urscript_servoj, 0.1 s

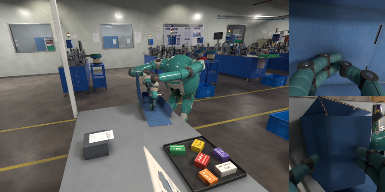R joints 87 55 -54 113 53 -55 34, 587 -9 893, 54 54 -64, 44 46 77, 66, tips 0 -41 146, 12 42 146, -12 41 146. L joints 111 31 -76 42 84 -78 -98, 713 101 817, 18 -1 -98, 67 73 12, 0, tips 0 1 142, 12 0 143, -12 -1 145. Torso joints 381. Base. Camera 1604 712 1304, -75 -58 -33, -60 80 -3
servoj([1.5108, 0.9672, -0.9388, 1.9716, 0.9294, -0.9657, 0.5900]) # right
rq_move(122) # right
set_thumb([0.000, -0.041, 0.146]) # right
set_index([0.012, 0.042, 0.146]) # right
set_middle([-0.012, 0.041, 0.146]) # right
servoj([1.9359, 0.5433, -1.3252, 0.7278, 1.4706, -1.3530, -1.7062]) # left
rq_move(255) # left
set_thumb([0.000, 0.001, 0.142]) # left
set_index([0.012, 0.000, 0.143]) # left
set_middle([-0.012, -0.001, 0.145]) # left
set_torso([0.381])
set_base([0.000, 0.000, 0.0000])

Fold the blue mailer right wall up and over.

servoj([1.5857, 0.9260, -0.9707, 1.9052, 1.0067, -1.0600, 0.5584]) # right
rq_move(125) # right
set_thumb([0.000, -0.041, 0.145]) # right
set_index([0.012, 0.040, 0.147]) # right
set_middle([-0.012, 0.041, 0.147]) # right
servoj([1.9196, 0.5289, -1.3267, 0.6997, 1.4714, -1.3345, -1.7257]) # left
set_thumb([0.000, -0.018, 0.131]) # left
set_index([0.012, 0.013, 0.137]) # left
set_middle([-0.012, 0.015, 0.136]) # left
set_base([0.000, 0.000, -0.0001])
